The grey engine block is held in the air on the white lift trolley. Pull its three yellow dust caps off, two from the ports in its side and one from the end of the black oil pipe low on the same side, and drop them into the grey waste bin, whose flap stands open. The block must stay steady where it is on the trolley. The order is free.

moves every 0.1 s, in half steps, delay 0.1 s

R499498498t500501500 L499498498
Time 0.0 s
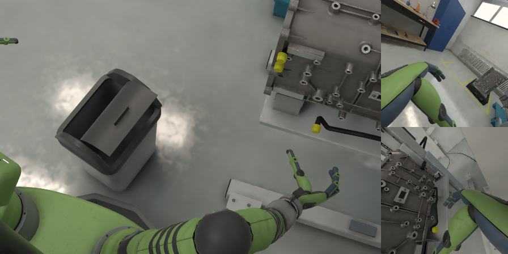C569 R585882372513533593589538474118t515472641i523610644m506610644e518772301 L364888480562547563572498431118t515527641i523390644m506390644e333778391

R501506504501500497500t500506502i500494500m500494500
R502516513502500492500t500511502i500488500m500488500
R507534529503500483500t500511504i500488500m500488500
R510550544502500474500t500511501i500488500m500488500
R515568558504500466500t500509499i500488500m500488500
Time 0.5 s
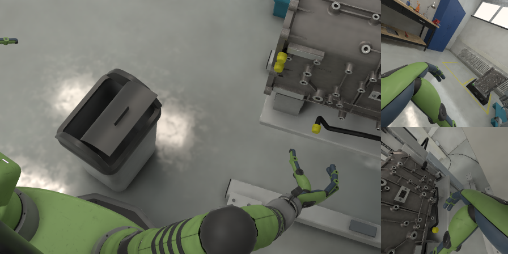C569 R585884374515532593590535474102t515482644i523599644m506599644e522773304 L364888480562548563572498431118t515527641i523390644m506390644e333778391

R519582567505500461500t500505498i500488500m500488500
R520586569505500458500t500505500i500488500m500488500
R519580564505500461500t500506501i500488500m500488500
R513562552505502468500i500488500m500488500
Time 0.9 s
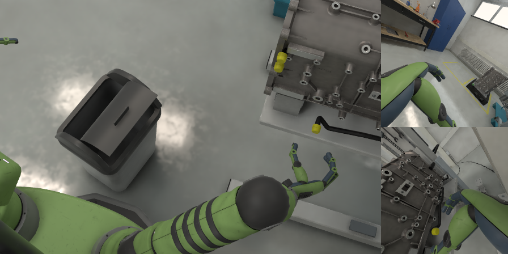C569 R588896385520527594595516475079t515490646i523583644m506584644e541788324 L364888480562548563572498431118t515527641i523390644m506390644e333778391

R509544538505502475500t500507499i500495500m500495500
R506526523t500507501i500495500m500495500
R503514512502500492500t500511502
Rt500512502
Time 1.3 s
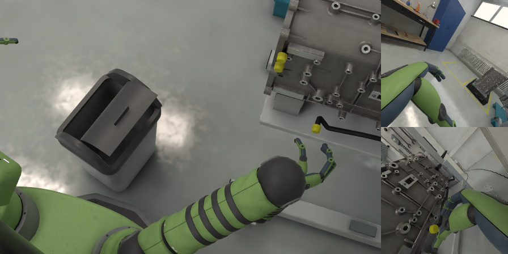C569 R591905392525522595597501475060t515499645i523573644m506573644e551803337 L364888480562548563572498431118t515527641i523390644m506390644e333778390

R499502503t500502500i500497499m500498499
Rt500509501i499492498m500495499
Rt500503500i500501500m500500501
Rt500506501i500499500m500499500
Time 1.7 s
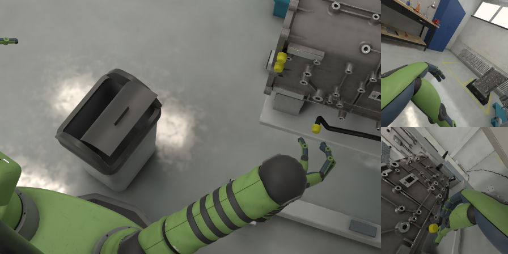C569 R591906393525521595597500475045t515508646i523567643m506569643e552804338 L364888480562548563572498431118t515527641i523390644m506390644e333778390

Rt500499499i501504501m500502500
hold
hold
Ri500501500
hold
R498496497
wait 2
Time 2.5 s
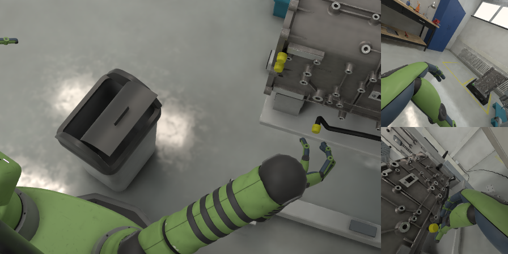C569 R591906393525521595597500475043t515512646i523570644m506570643e552804338 L364888480562548563572498431118t515527641i523390644m506390644e333778390

hold
R500498500
R504500509
R509502520
R512504533
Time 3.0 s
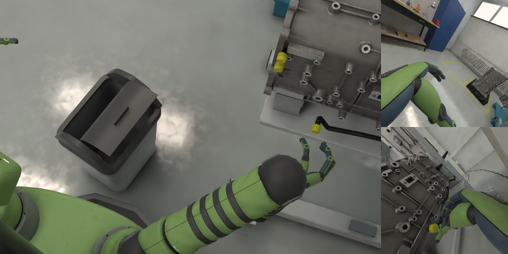C569 R591906393525521595597500475043t515512646i523570644m506570643e551804338 L364888480562548563572498431118t515527641i523390644m506390644e333778390

R515506540
R514504539
R512504535
R509504528
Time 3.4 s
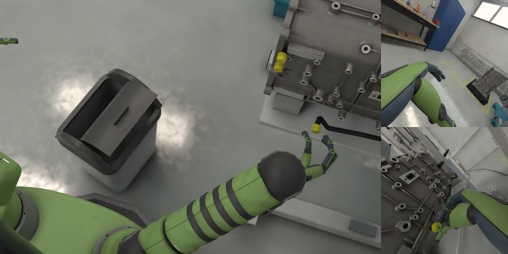C569 R594907400525521595597500475043t515512646i523570644m506570643e552806341 L364888480562548563572498431118t515527641i523390644m506390644e333778390

R507502522
R506500515
hold
hold
